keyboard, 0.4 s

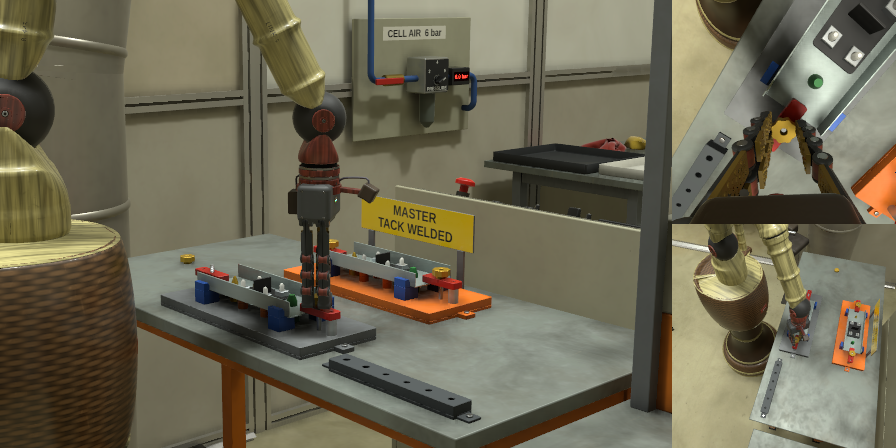R -27 452 1642, -1 100 1, 19 -1 98, 29. Base. Camera 530, 0 20 98, 100 0 0

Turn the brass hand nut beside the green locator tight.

> e18 x9
